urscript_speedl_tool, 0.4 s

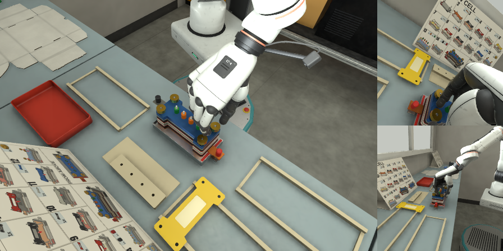R 77 461 329, 0 100 1, -79 1 -62, 17, tips 21 40 176, 22 94 178, 9 61 105, -14 57 94, -30 56 85. Base. Camera 561, 2 82 58, 100 -2 0

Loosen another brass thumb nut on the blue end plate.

speedl(in_tool([0.000, 0.002, 0.000, 0.00, 0.00, 0.00]), a=5)
rq_move(237)
set_thumb([0.000, 0.018, 0.000])
set_index([0.001, -0.019, 0.000])
set_middle([0.000, 0.000, 0.000])
set_ring([0.000, 0.000, 0.000])
set_little([0.000, 0.000, 0.000])
set_base([0.000, 0.000, 0.000])
